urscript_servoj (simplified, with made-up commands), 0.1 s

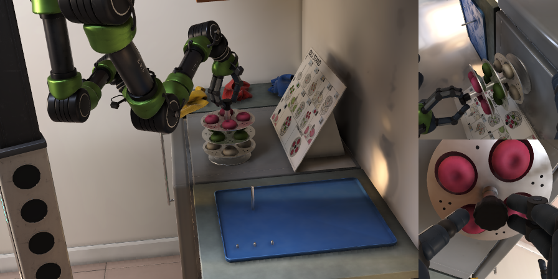R joints -40 23 92 -18 -79 -155, 539 122 1045, 0 0 -100, -98 -22 0, 37, tips 0 -28 145, 12 27 147, -12 26 147. L joints 52 -9 107 34 -106 -136, 345 299 985, 18 -92 -35, 30 39 -87, 126, tips 0 75 145, 12 -74 147, -12 -74 147. Torso joints 747. Base. Camera -230 -1378 1704, 38 82 -42, 89 -45 -7
right: servoj([-0.6983, 0.4014, 1.6055, -0.3056, -1.3760, -2.7028])
right: rq_move(180)
right: set_thumb([0.000, -0.028, 0.145])
right: set_index([0.012, 0.027, 0.147])
right: set_middle([-0.012, 0.026, 0.147])
left: servoj([0.9011, -0.1505, 1.8695, 0.5970, -1.8441, -2.3784])
left: rq_move(0)
left: set_thumb([0.000, 0.075, 0.145])
left: set_index([0.012, -0.074, 0.147])
left: set_middle([-0.012, -0.074, 0.147])
set_torso([0.747])
set_base([0.000, 0.000, 0.0000])

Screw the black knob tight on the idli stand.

right: servoj([-0.6978, 0.4011, 1.6061, -0.3056, -1.3764, -2.7014])
right: rq_move(191)
right: set_thumb([0.000, -0.023, 0.145])
right: set_index([0.012, 0.022, 0.147])
right: set_middle([-0.012, 0.021, 0.147])
set_base([0.000, 0.000, 0.0001])
